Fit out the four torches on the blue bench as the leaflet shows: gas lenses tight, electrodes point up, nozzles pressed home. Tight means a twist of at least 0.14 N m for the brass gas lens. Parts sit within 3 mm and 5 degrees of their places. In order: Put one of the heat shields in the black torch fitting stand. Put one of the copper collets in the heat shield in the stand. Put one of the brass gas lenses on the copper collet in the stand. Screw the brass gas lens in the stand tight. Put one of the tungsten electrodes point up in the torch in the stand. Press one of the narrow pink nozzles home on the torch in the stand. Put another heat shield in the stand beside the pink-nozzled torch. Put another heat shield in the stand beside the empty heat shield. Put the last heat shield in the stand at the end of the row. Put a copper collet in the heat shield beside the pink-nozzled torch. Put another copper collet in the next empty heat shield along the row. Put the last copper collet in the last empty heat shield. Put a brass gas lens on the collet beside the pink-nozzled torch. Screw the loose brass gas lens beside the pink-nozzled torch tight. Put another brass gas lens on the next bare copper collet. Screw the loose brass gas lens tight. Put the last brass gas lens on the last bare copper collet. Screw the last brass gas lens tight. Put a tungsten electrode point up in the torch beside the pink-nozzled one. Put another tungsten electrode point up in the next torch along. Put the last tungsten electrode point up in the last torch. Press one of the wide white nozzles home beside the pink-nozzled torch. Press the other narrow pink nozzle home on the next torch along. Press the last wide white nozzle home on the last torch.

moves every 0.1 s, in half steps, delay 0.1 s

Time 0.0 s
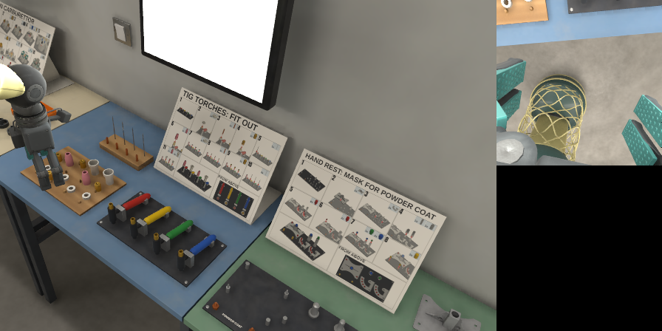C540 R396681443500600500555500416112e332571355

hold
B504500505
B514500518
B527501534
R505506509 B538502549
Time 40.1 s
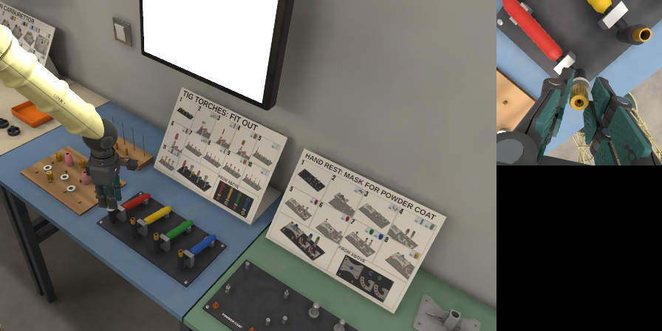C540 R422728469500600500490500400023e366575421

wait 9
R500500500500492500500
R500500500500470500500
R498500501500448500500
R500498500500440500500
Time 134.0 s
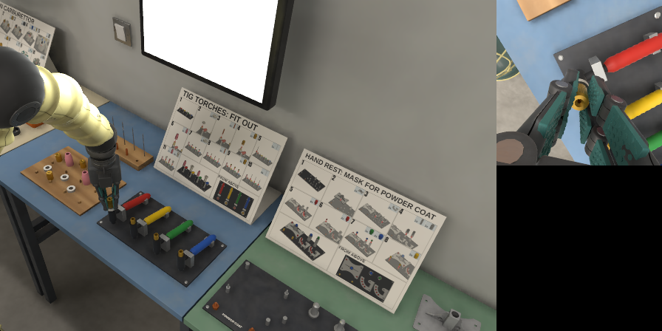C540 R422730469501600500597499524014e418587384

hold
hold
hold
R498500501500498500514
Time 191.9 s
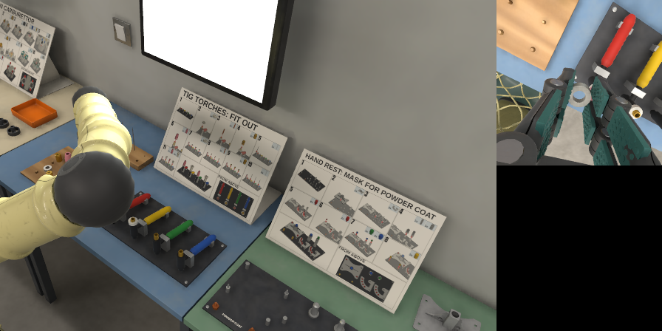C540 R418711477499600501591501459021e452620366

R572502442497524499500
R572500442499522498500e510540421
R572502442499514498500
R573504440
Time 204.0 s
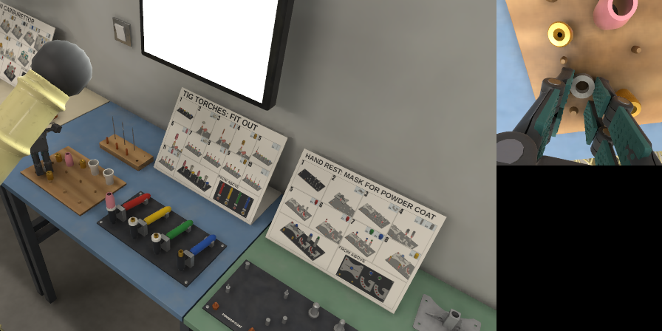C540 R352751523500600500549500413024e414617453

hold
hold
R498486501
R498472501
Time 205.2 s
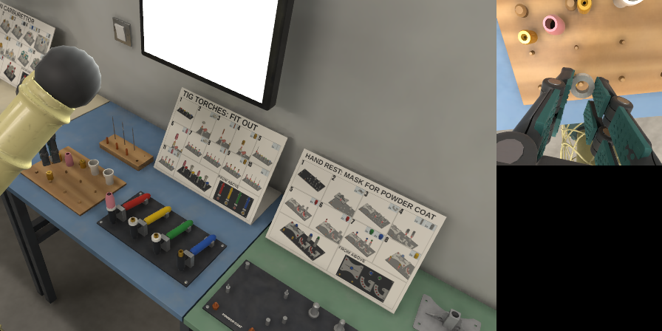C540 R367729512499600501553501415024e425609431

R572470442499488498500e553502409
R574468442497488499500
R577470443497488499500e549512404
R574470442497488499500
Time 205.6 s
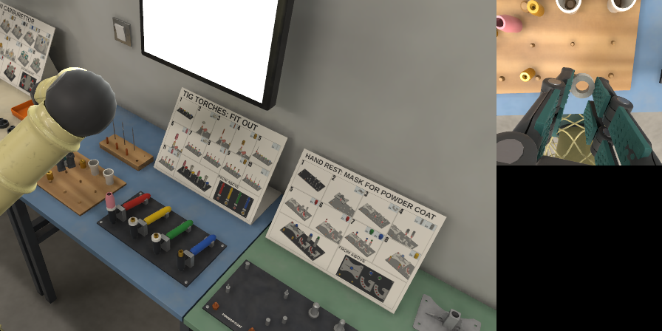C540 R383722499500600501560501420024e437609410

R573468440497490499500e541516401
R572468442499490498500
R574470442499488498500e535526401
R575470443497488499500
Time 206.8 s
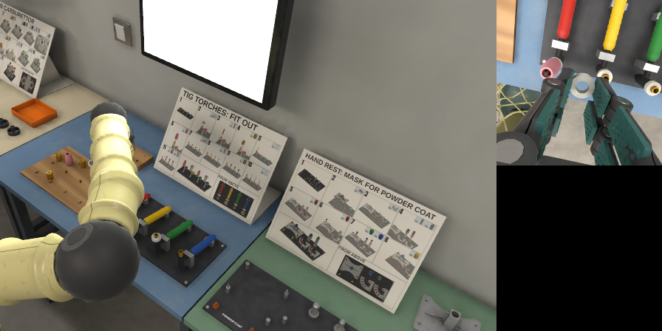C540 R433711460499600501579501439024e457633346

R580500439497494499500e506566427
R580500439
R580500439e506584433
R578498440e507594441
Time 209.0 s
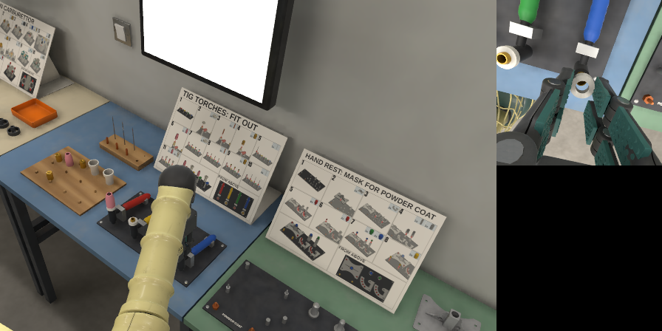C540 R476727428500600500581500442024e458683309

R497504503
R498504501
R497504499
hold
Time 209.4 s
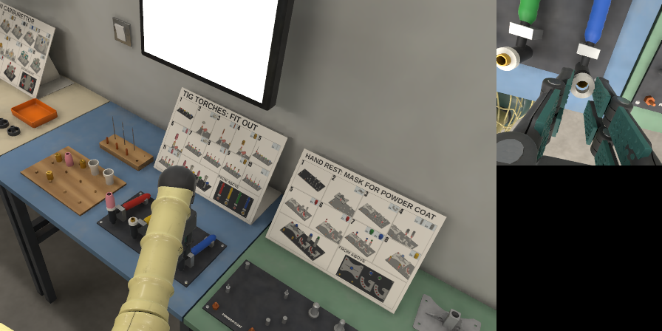C540 R475728428500600500581500442024e458682310

R498504501
hold
R500504500
R500504500
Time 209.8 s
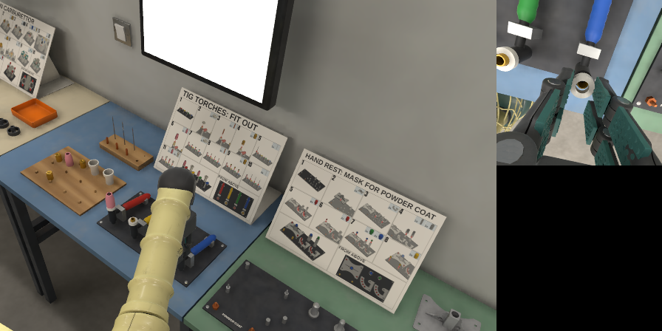C540 R475729428500600500581500442024e458683309

R498504501
R498504501
hold
R498502501
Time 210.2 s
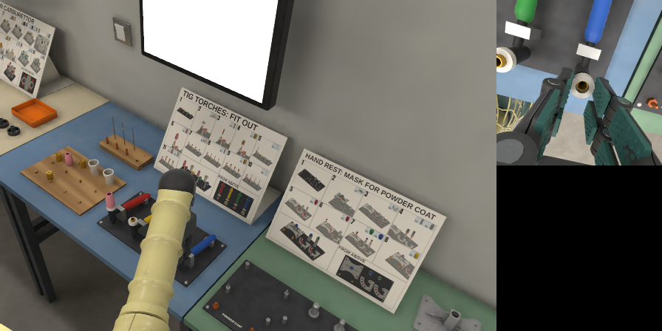C540 R475731428500600500581500442024e458683309

R498504501
R500504500
R500502500
R498502501
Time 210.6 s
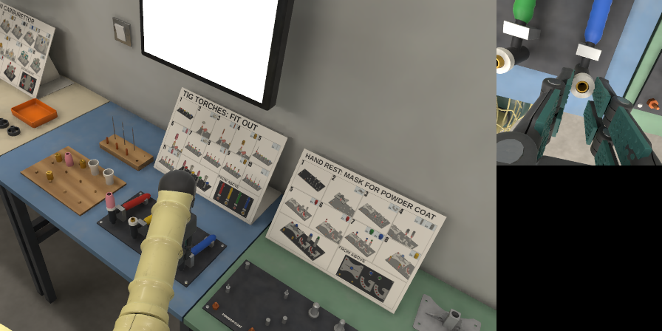C540 R476731428500600500581500442024e458683309

R498504501
R498504501
R498504501
hold
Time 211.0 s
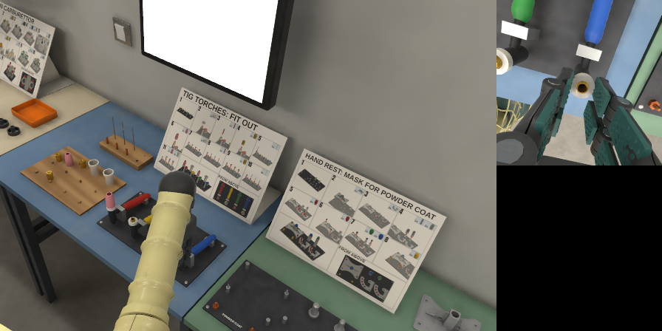C540 R475732428500600500581500442024e458684309

R500502500
R500504500
R498504501
R498504501
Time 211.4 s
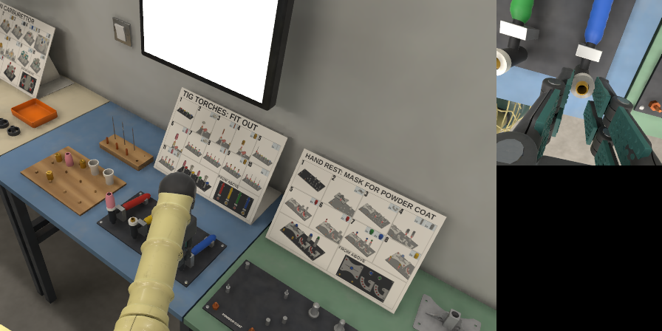C540 R476733428500600500581500442024e458684309

R498500501
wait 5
R498500501500500500514
R498500501500500500511
hold
hold
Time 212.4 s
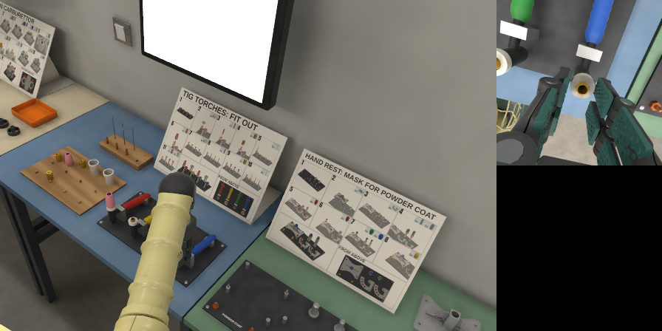C540 R475733428500600500581500442037e458684309

hold
hold
R500486500
R499472503
R496458506
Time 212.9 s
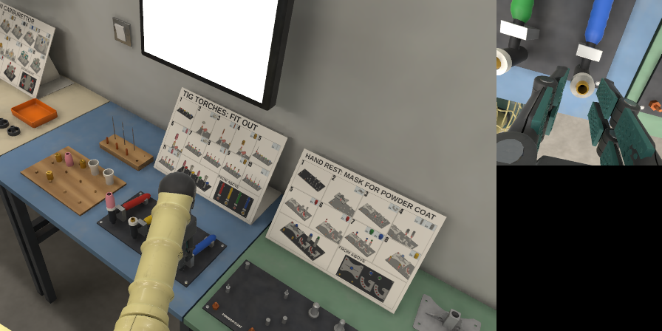C540 R476732428500600500581500442035e458684309

R492450514
R478462536
R464480563
R456492579
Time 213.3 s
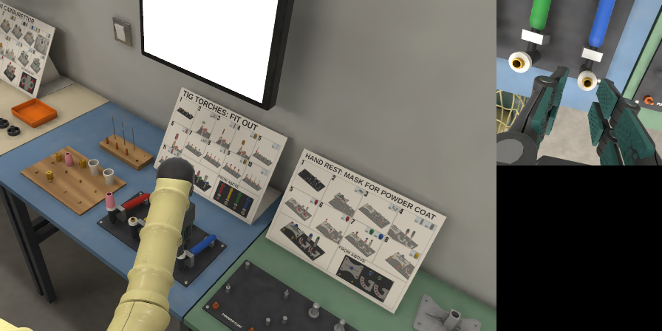C540 R473723432500600500581500442035e459676313

R452496583500500500503
R453500583e511426579
R454500582502500499494
R455502584
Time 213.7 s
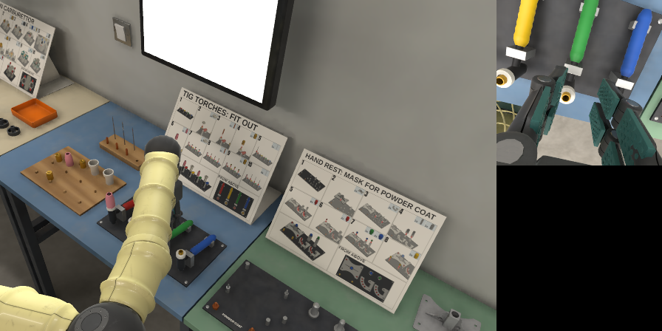C540 R464722449500600499581499442038e462656330

R453500584e504446588
R453500584
R454502582
R454502582e496464589
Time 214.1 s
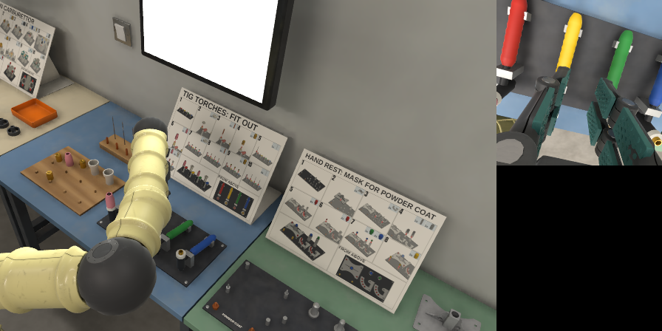C540 R454723467501600499581499442032e463643350

R454502582503500501496
R453500584
R455500584e488474592
R453502584
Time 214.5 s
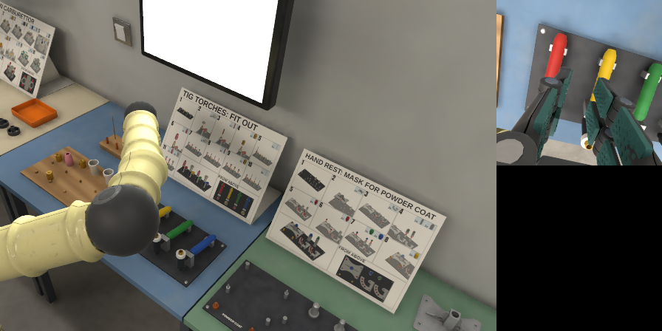C540 R444723485500600500581500442028e461635371

R453502584e484484592
R453500583
R453500583500500500497e479490590
R453500584
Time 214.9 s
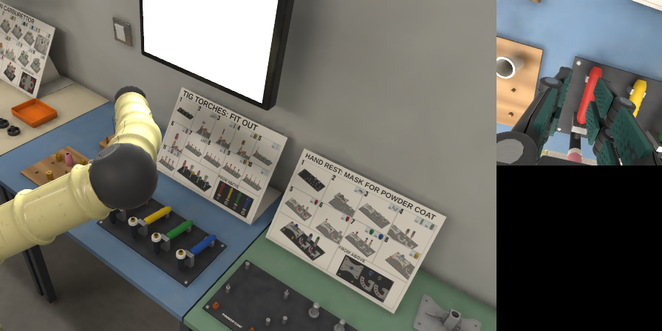C540 R434724504500600500581500442028e457630391

R455502584
R455500584503498501507e473500581
R454502582
R456504581502500499500e471506580
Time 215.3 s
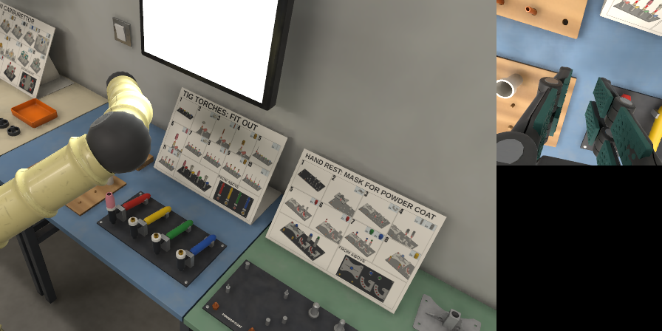C540 R424724522500600499582500442028e451629411

R456510581
R466530569
R480548553e486528557
R491558533
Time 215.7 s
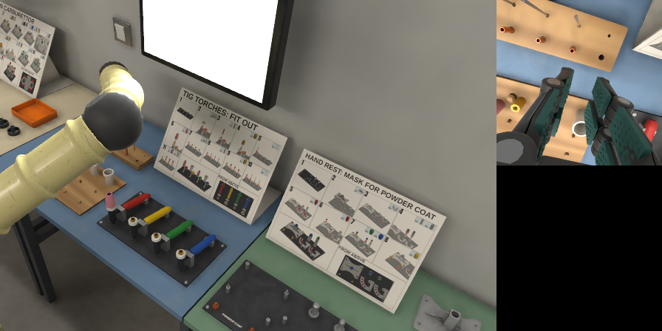C540 R415727539500600499581499442025e444631429

R499560520
R499552509
R501542502e507522508
R502532499
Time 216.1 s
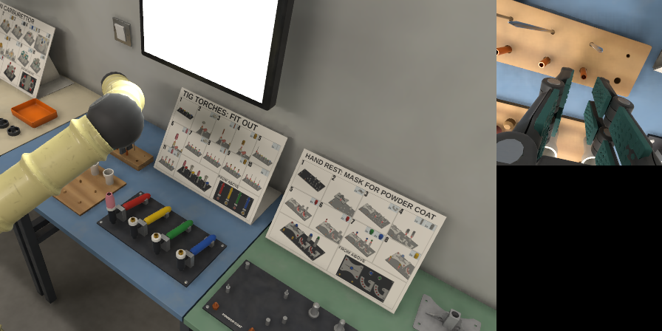C540 R413739544500600499581500442025e442637437

R502522499
R498510501
hold
hold
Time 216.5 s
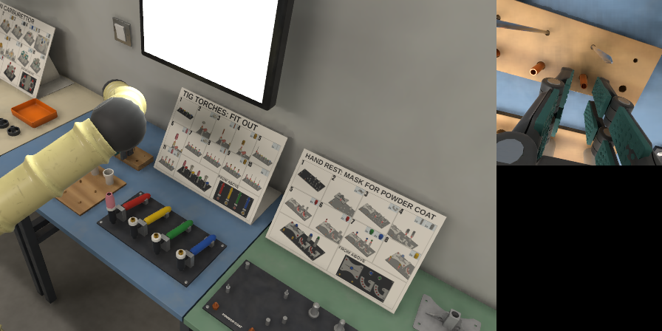C540 R414745544500600500582500442025e443639438

hold
hold
R500500500500500500495
R502500499500500500475
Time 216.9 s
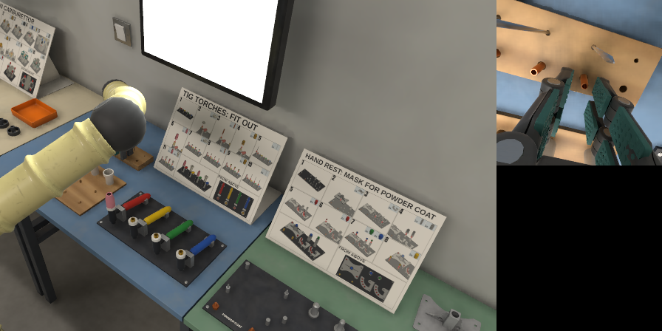C540 R414745544500600500582500442025e443639438

hold
hold
hold
hold
hold
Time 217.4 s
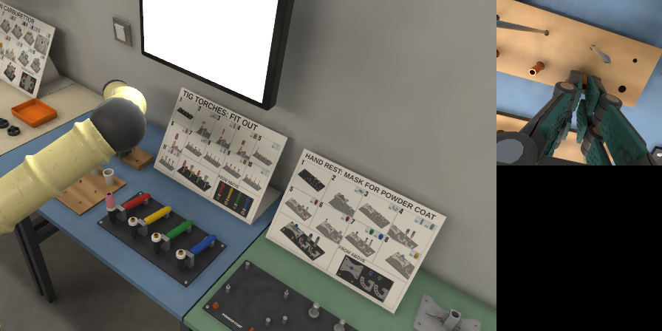C540 R414745544500600500582500442007e443639438

R500490500
R500480500
R500472500
R500470500e501490491
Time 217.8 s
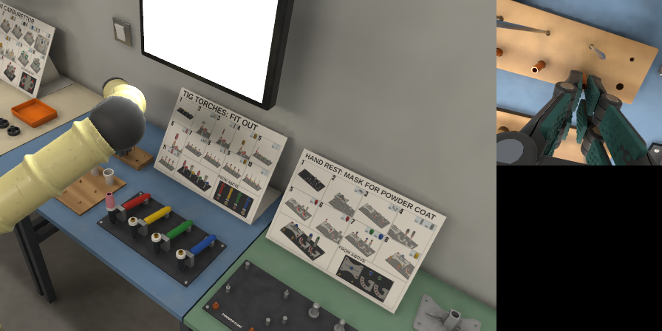C540 R414742544500600500582500442007e443638437

R498466501
R499464498
R501452491
R504444477e506476466
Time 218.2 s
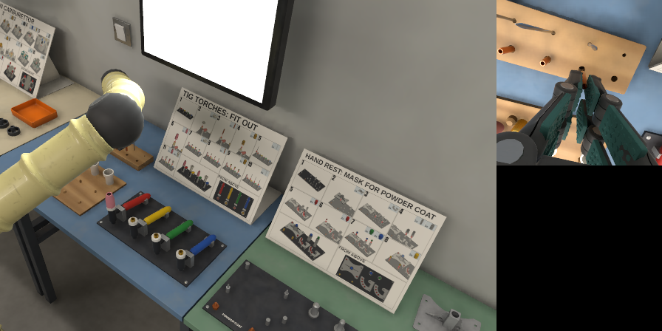C540 R414734544500600500582500442007e443635435

R507450446
R510464421
R513468411e529478414
R512472408
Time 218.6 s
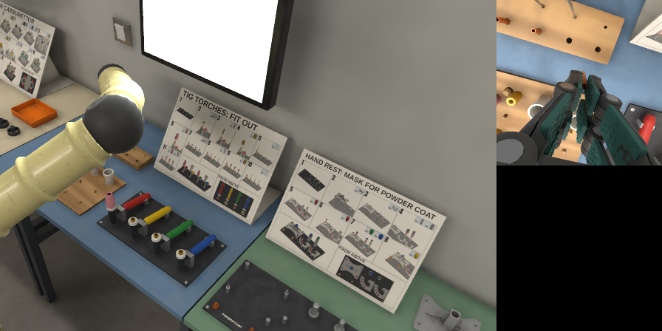C540 R416724531500600501582500442007e445629423

R512474408
R512472408e522488408
R512472408
R513474407
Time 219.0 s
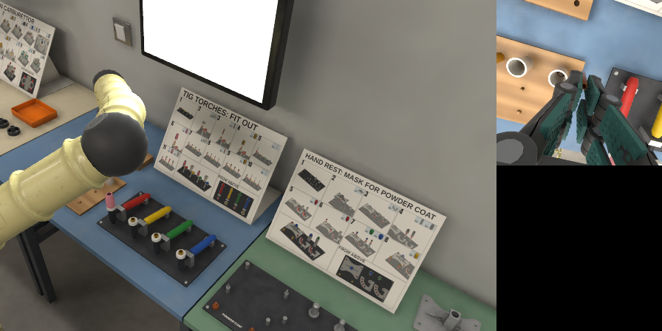C540 R419718511500600501582500442007e451625403

R513474407e518502403
R514478409
R523486410
R532494411e518524401
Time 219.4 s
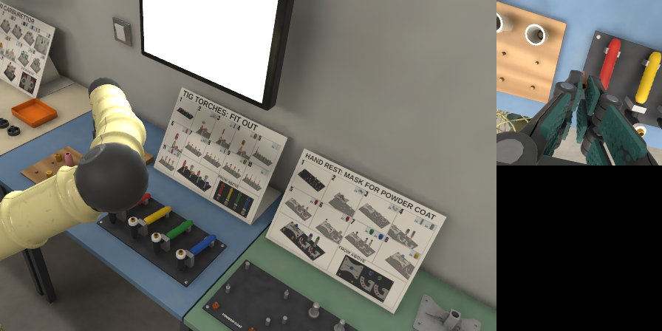C540 R422713491500600501582500442007e455625381

R536498411
R539500412
R539498412e512546399
R537498413
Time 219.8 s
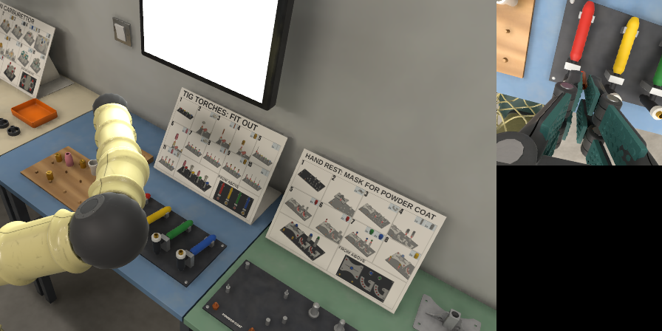C540 R430712471500600501582501442007e458631359

R534506421
R528512434
R520524456e506544455
R511534479
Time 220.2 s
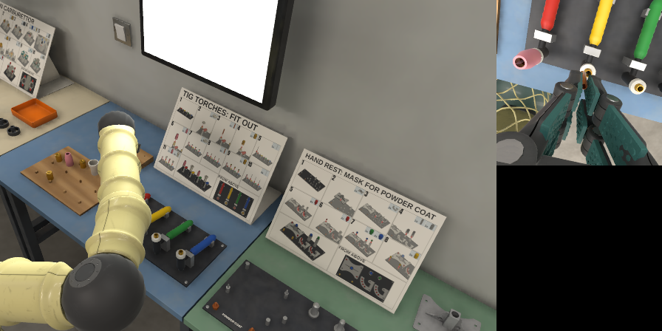C540 R437714455500600501582501442007e460643339

R503536492
R500526500
R498514501
hold
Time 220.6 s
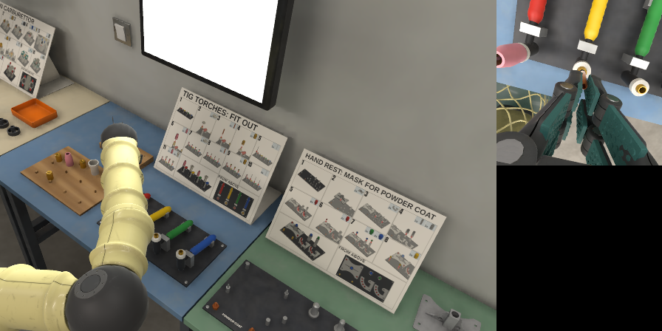C540 R438721453500600500582500442007e461648336

R500500500
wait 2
R498500501
R500502500
R500504500
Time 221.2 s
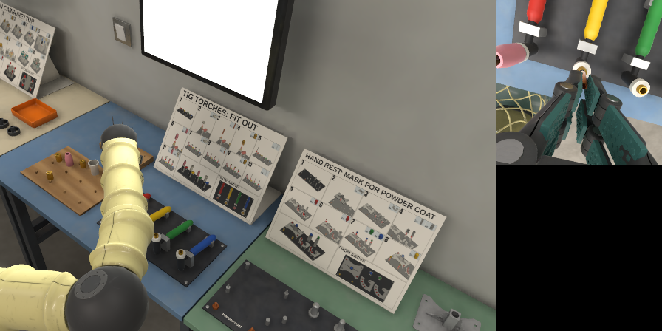C540 R438721453500600500581500442007e461648336

R498504501
R498504501
R500504500
R499504498
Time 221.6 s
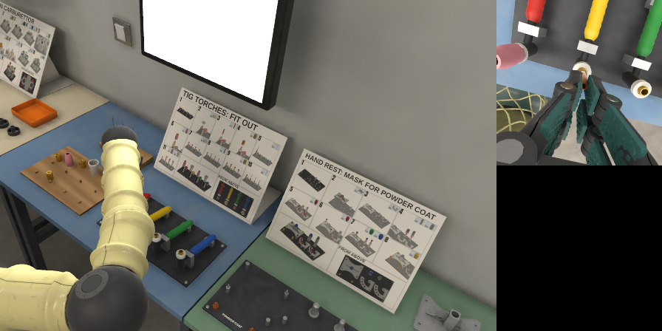C540 R438722453500600500582500442007e461648337

R497504499
R498504501
hold
R498502501
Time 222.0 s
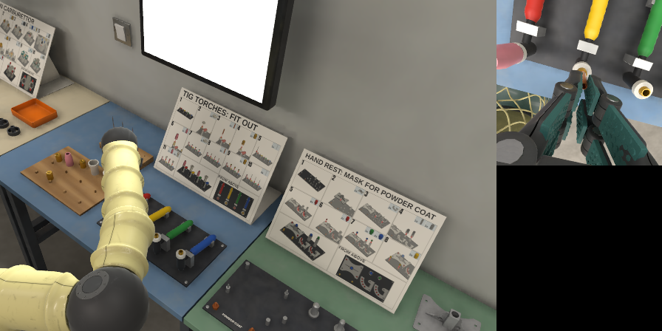C540 R438723453500600500582500442007e461648337

R500504500
R500504500
R498504501
hold
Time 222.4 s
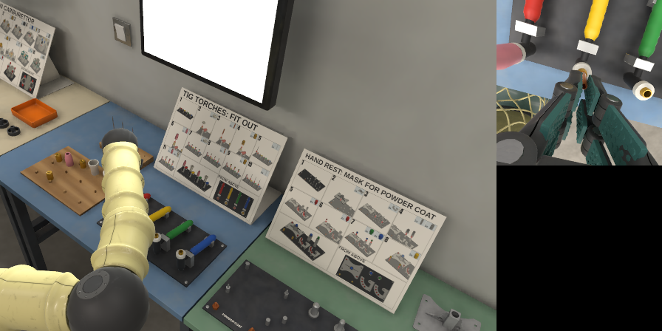C540 R438724453500600500582500442007e462649337

R500502500
R500504500
R498504501
R498504501
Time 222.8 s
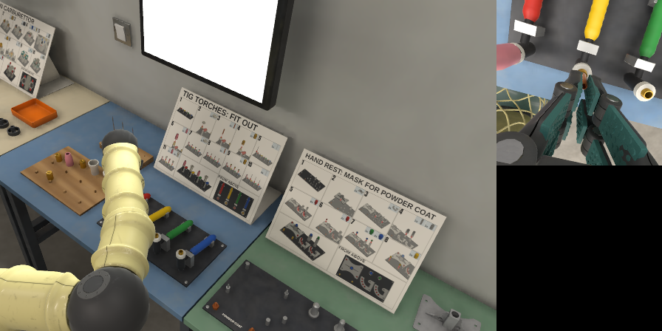C540 R438725453500600500582500442007e462649337

R498504501
hold
R498502501
R500504500
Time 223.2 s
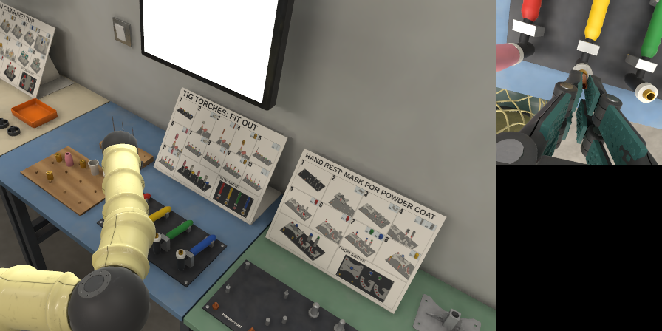C540 R438726453500600500582500442007e462649337

R500504500
R500504500
R498504501
R499504503
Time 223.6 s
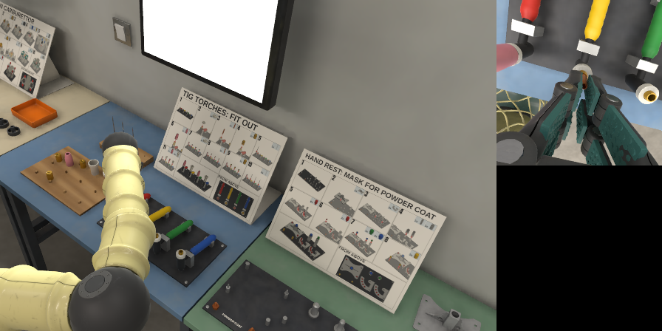C540 R438727453500600500582500442007e462649337

R501504502
R500504500
R500504500
R500504500
